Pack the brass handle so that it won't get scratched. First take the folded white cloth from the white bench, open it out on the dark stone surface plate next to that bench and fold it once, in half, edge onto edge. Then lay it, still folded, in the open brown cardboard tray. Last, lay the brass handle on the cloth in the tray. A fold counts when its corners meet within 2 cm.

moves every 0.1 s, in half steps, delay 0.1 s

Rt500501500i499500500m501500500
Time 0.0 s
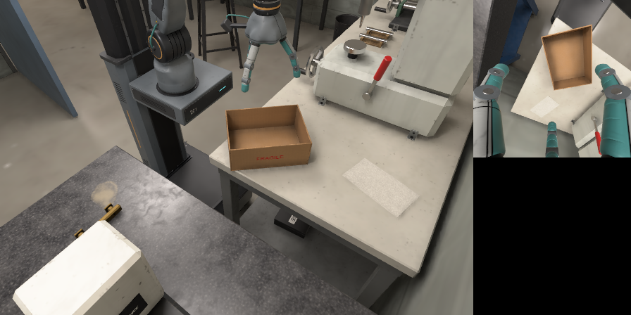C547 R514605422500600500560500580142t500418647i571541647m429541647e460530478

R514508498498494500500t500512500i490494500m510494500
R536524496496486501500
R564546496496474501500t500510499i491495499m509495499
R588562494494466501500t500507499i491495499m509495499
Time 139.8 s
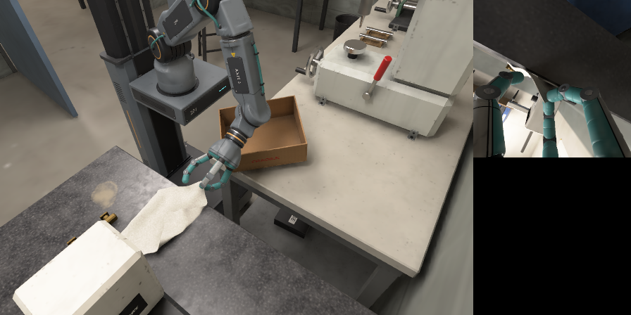C547 R471662373444546431578500437032t500442647i506497631m493498631e486563442

R475442486503500493500
R477442483510500488500
R477444483516500485500
R479446483518500485500
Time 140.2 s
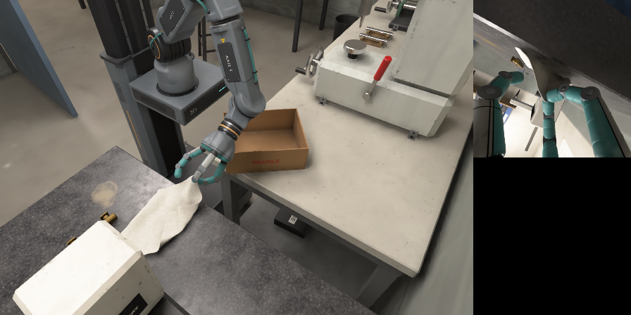C547 R468653371445549432577498437032t500442647i506497630m493497631e480556445

R477446483520500485500
R477448483520500485500
R479450485518498485500
R484458486514498486500
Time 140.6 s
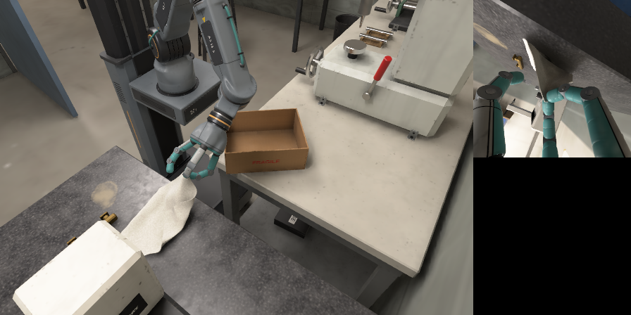C547 R464645368450561438577499436032t500442647i506497630m493497631e470547450

R491472491
hold
R498494498
hold
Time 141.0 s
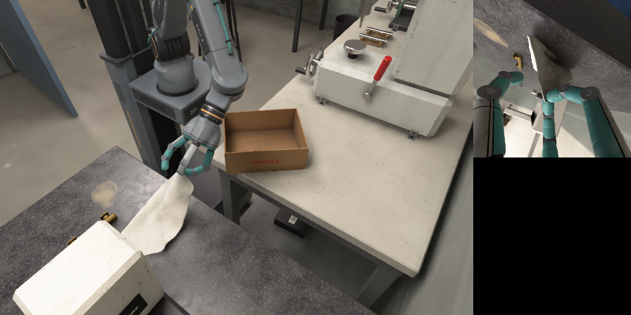C547 R463641367454566441578498437032t500442647i506497630m493497631e465543452

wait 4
R498502500
hold
hold
hold
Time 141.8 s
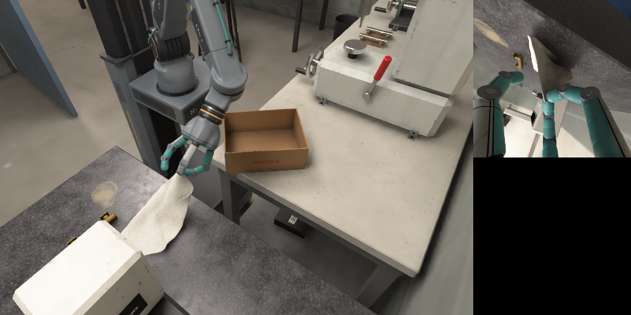C547 R462641367454566441578498437032t500442647i506497630m493497631e465543452

hold
hold
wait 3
R493478497507500495500
R489456492515498492500
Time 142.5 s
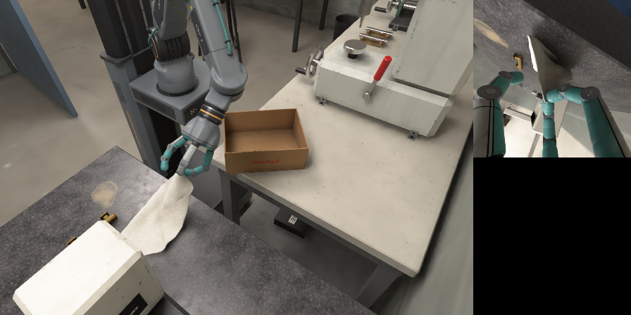C547 R462641367454566441578498437032t500442647i506497630m493497631e465543452

R484436486520496487500
R483430482524494484500
R483426480525494482500
R481424481525494482500
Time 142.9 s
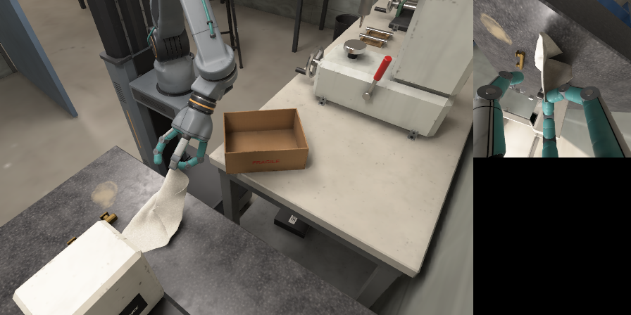C547 R460632365460575448579500438032t500442647i506497630m493497631e459540456

R481422481525494482500
R483420482525494482500
R485418484527494481500
R490414487527494481500
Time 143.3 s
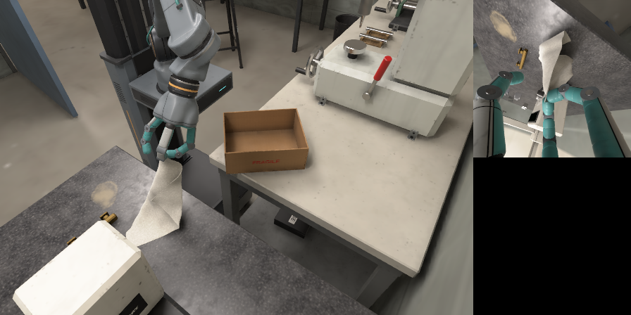C547 R457619362469586459580500440032t500442647i506497630m493497631e453537457

R495410493525492482500
R498408498523494482500
R500406502523494482500
R503408504522496484500
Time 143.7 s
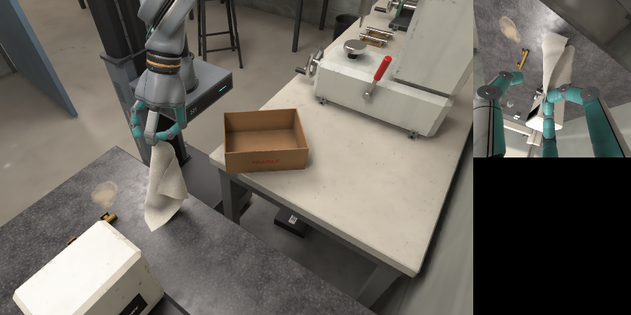C547 R456605361480593471582500443032t500442647i506497629m493497631e450538456

R503414506520496487500
R503424506517496489500
R503450504513498492500
R500472502
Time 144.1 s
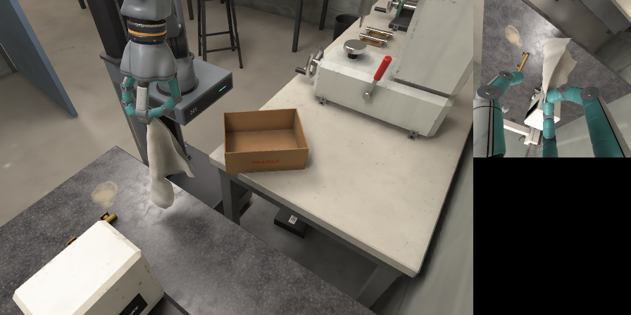C547 R457592362487597481584500445032t500442647i506497629m493497631e448540451

hold
hold
R500498502
hold
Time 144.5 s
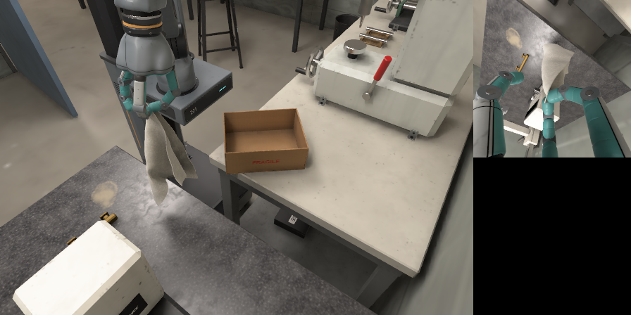C547 R457590362489598483584500445033t500442647i505497629m493497631e448541449

hold
hold
R502498502
hold
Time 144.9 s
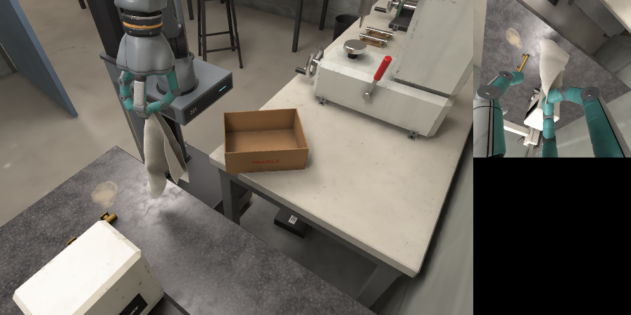C547 R457590362489598483584500445032t500442647i505497629m493497631e448541449

hold
hold
hold
hold
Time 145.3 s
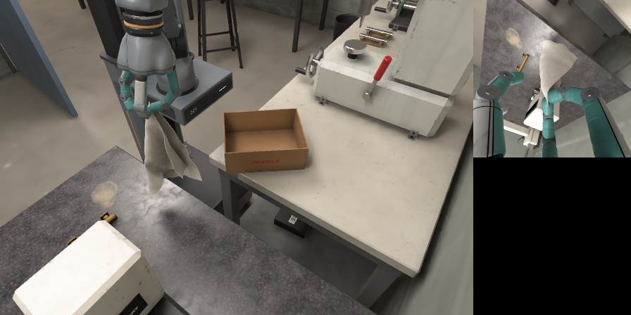C547 R457590362489598483584500445032t500442647i505497629m492497631e448541449

hold
hold
hold
hold
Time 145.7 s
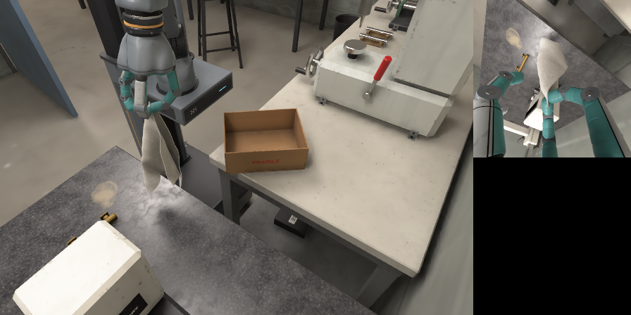C547 R457590362489598483584500445032t500442647i505497629m492497631e448541449

R507500493498490500500
R516500483498480500500
R524502474498470500500
R530504469500464500500
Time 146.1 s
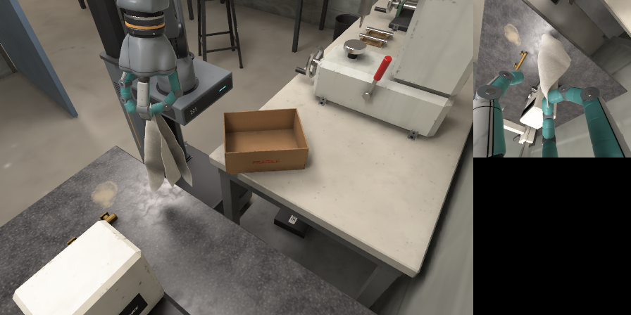C547 R459590361490598482587500451032t500442647i505497629m492497631e449542448

R531506467500462500500
R531506467498462500500
R531506467498462498500
R532504469498460498500
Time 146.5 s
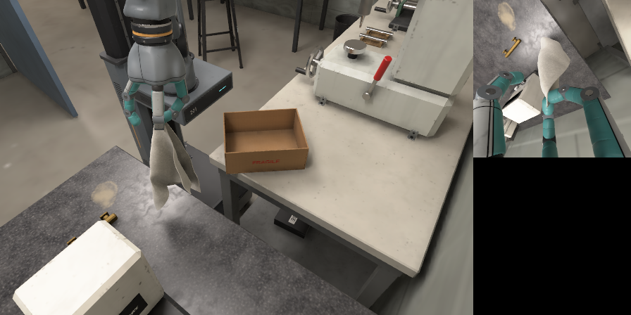C547 R464591355493598480595500470032t500442647i505497629m493497631e451546443

R532504469498460498500
R531504467498462500500
R531504467498462500500
R531506467498462500500
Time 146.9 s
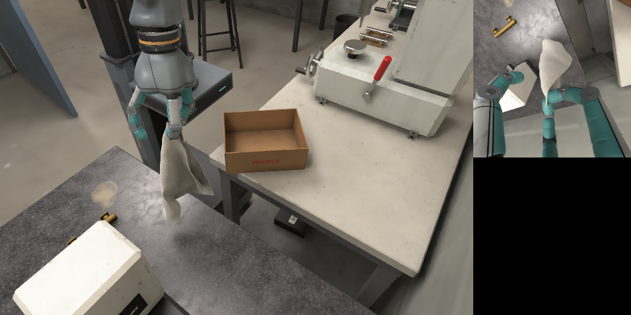C547 R469592350498598478600500492032t500442647i505497629m493497631e452550438

R529508467498462500500
R526512472500462500500
R521524477500464500500
R512536484502468500500
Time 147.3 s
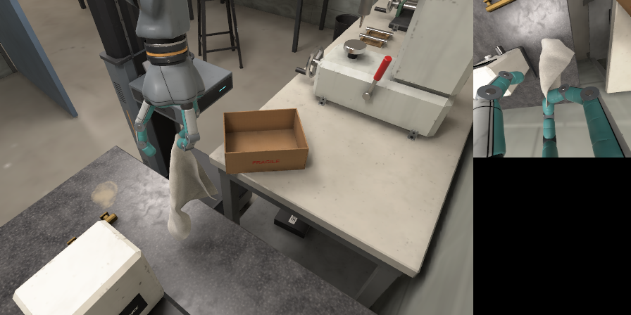C547 R474594345503598478599500514032t500442647i505497629m493498631e455558431

R497550496502476502500
R487560508504482501500
R475566518505488503500
R468568525507492503500
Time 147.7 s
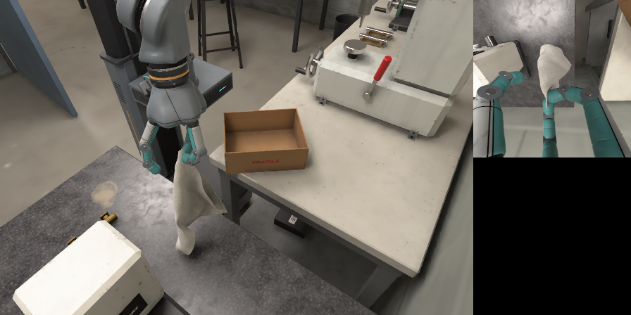C547 R474602344505598481596500527032t500442647i505496629m493498631e454559430

R458566529507496503500
R453562534509498503500
R449560536509500503500
R447560539509500503500
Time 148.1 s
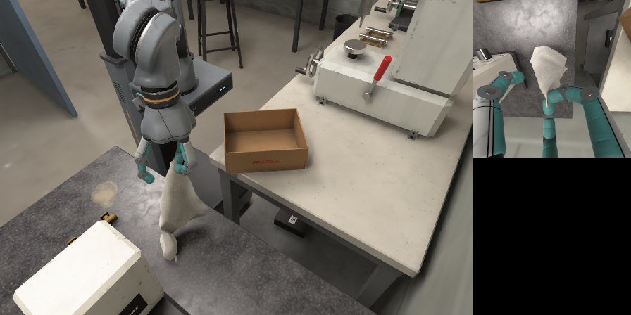C547 R467613348504599485595501530032t500442647i505496629m493498631e450553435

R447560537511500502500
R445560537511500502500
R447560537511500502500
R445560539509500503500
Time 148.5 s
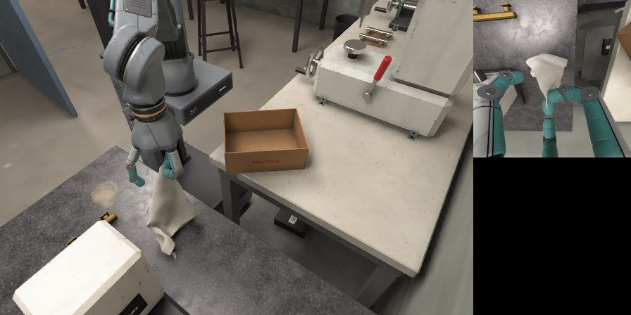C547 R459624354503599490595500530032t500442647i505496629m493498631e447550437

R447558539509500503500
R447556539509500503500
R447556537507500503500
R447556537507500503500
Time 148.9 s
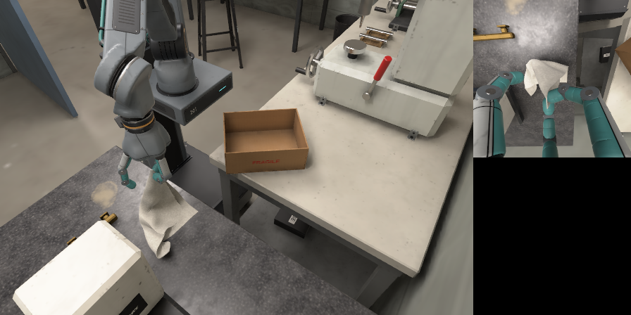C547 R450634360501600495595500530032t500442647i505496629m493498632e443548439

R447554537
R447554537504500501500
R447552537
R447552537502500502500
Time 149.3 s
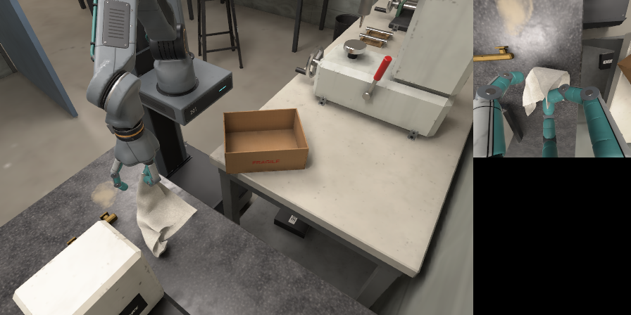C547 R441643366501600498595500530032t500442647i505496629m493498632e439548439

R447550537
R447550537502500502500
R449548536
R451546536
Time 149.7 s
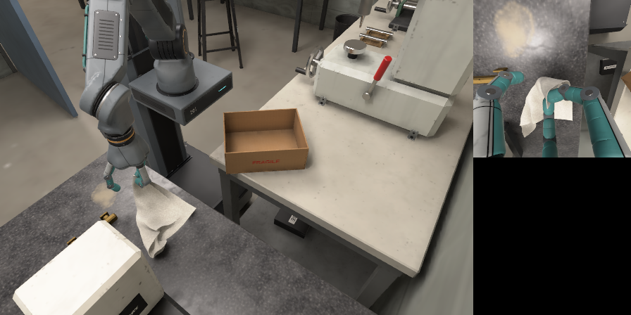C547 R432652372500600499595500530032t500442647i505496629m493498632e435547440

R453542534
R454540532
R458536529
R462532528
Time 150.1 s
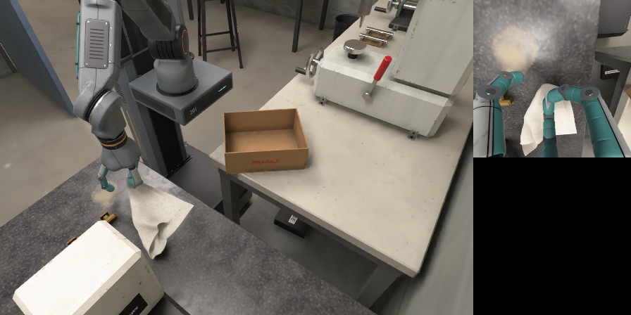C547 R424659378500600499595500530032t500442647i505496629m493498632e431548440

R475522520
hold
hold
R498500502
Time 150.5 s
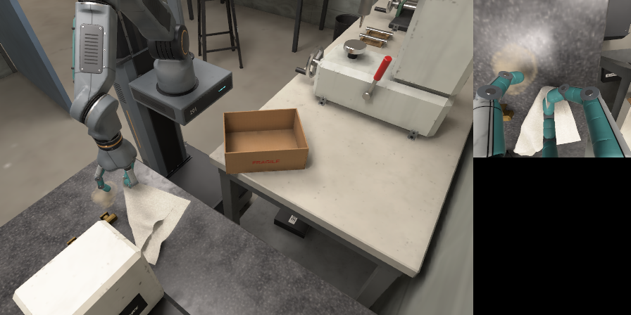C547 R420663380500600499595500530032t500442647i505496629m493498632e428548440

hold
hold
Ri500506505m498508506
Ri509512509m490512508
Ri510512509m489512508
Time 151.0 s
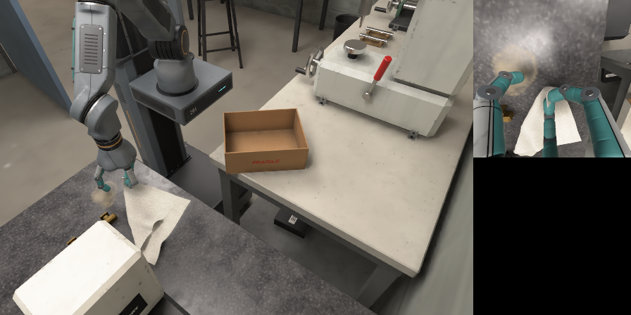C547 R420663381500600499595500530034t500442647i507499633m491502635e428548440

Ri512510508m487509507
Ri512507506m490506505
Ri510506505m492505504
Ri508504504m494504503
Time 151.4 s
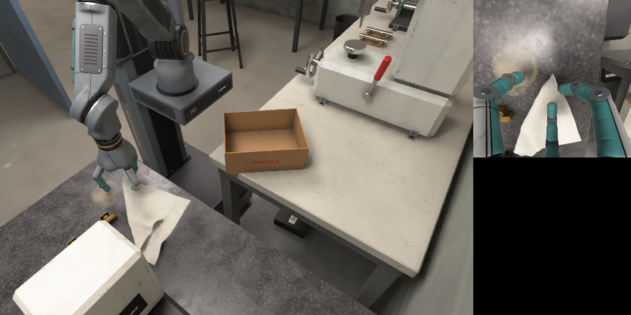C547 R420663381500600499595500530056t500442647i520512642m477513644e428548440

Ri506503504m496502503
hold
hold
hold
R493488507502500500500
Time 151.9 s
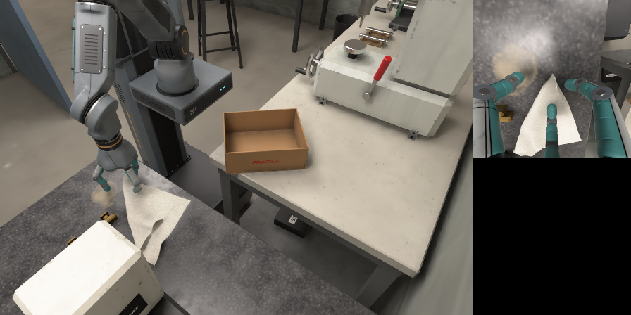C547 R420663381500600499595500530066t500442647i528516647m472516647e428548440

R488474512
R488452512502502500500
R495436509
R503430506
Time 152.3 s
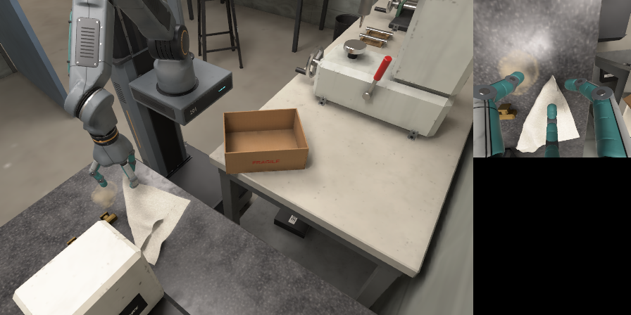C547 R418658382500600500596500529066t500442647i528516647m472516647e428546442

R507436503
R506456501
hold
hold
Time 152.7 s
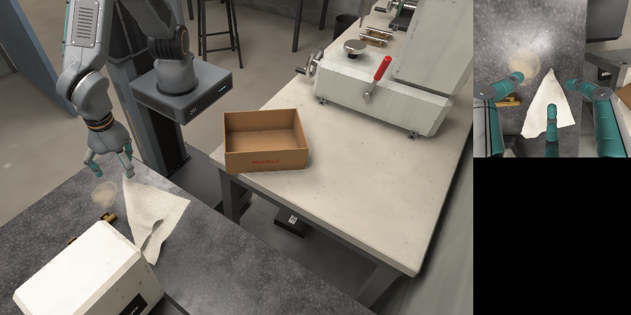C547 R419649382500600500596500529066t500442647i528516647m472516647e429542447

hold
hold
R520502489t500514500i495497500m505497500
R544506473
R572510456t500512500i495497500m505497500
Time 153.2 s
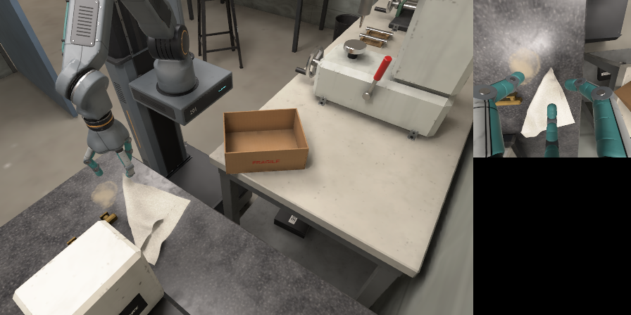C547 R420648382500600500596500529062t500446647i527515647m473515647e429542447

R589512446t500512500i495498500m505498500
R600512440t500512500
R603514437t500513500
R603516437t500513500
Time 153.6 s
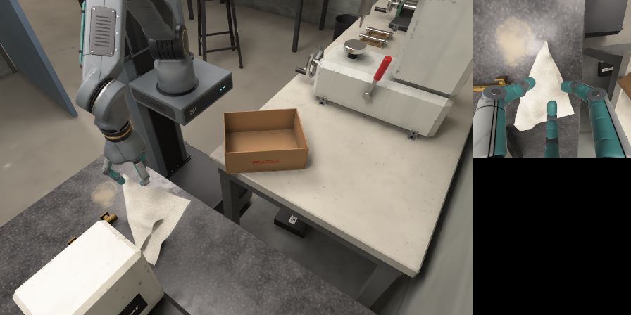C547 R433650374500600501596500529041t500463647i521512647m479512647e435547441

R598522440t500503499i496497498m504497498
R578534453t500508496i488492494m512492494
R554546469t500504500i501500500m499500500
R530550483
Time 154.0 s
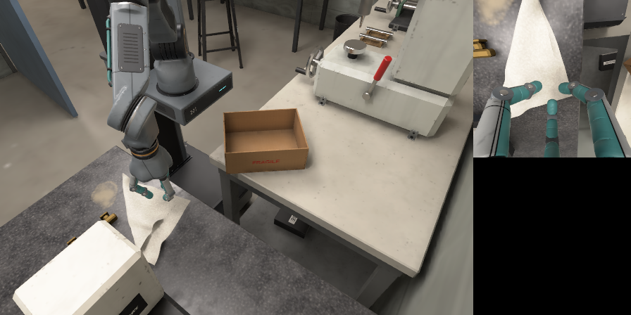C547 R448654364499600501596500529026t500474646i516509645m484509645e443554433

R513546494
R504532499
hold
R500504500
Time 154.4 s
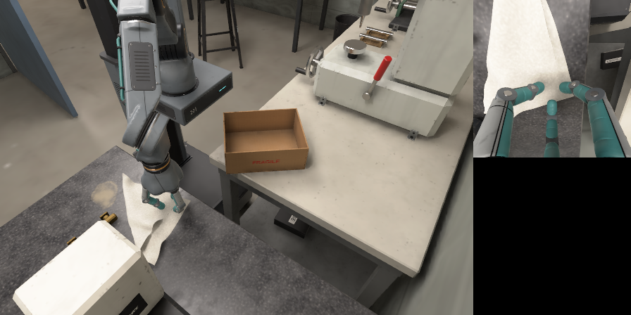C547 R452662362500600501596500529029t500477647i520511646m480511646e445559429

hold
hold
R500500502
R500502502
R500506502
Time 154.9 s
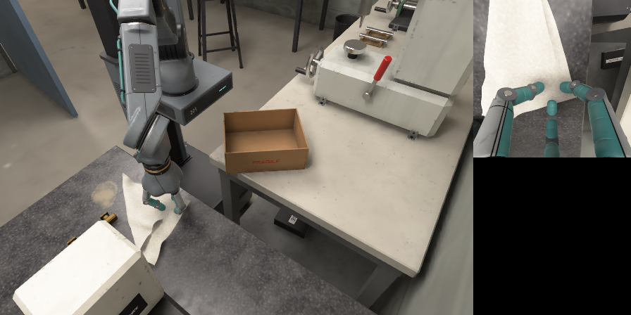C547 R452663362500600500596500529030t500477647i520511646m480511647e445559429

R500508500500498500500
R500510500
R500510500
R500498502
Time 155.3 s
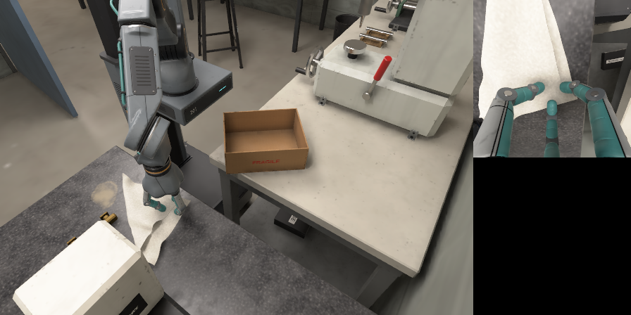C547 R452664362500600500595500530029t500478646i520511646m480511647e445559428

Rt500499500
hold
Rt500499500
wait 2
R502498500
R515500496500494500500
R531500491500488500500
R546502487500484500500
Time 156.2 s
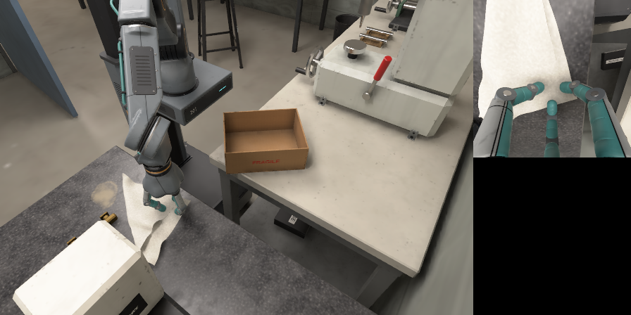C547 R453664362500600500595500531030t500477646i520511646m480511647e445560428

R552502484500482498500t500500501
R556502483498480498500
R556502483498478498500
R556502483500478500500
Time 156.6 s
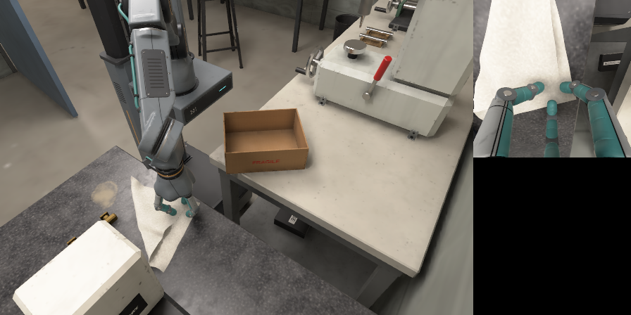C547 R461664359500600500592500540030t500477647i520511646m480511647e449562427

R558502483500478500500
R558502483500480500500
R558502485500480498500t500499500
R554502485500480498500
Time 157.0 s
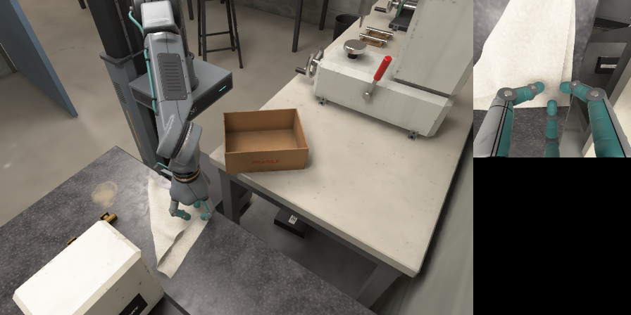C547 R470664356500600500586501551030t500477647i520511646m480511647e455566425

R550500486500480498500
R535500490
hold
R508500499
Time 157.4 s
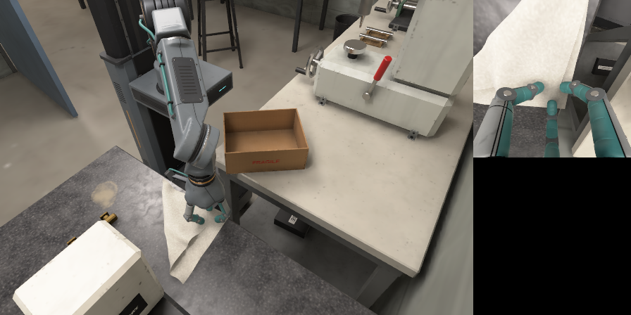C547 R478664354500600500581500559030t500477647i520511646m480511647e459569423

hold
hold
hold
R500478500t500488500i509506500m491506500
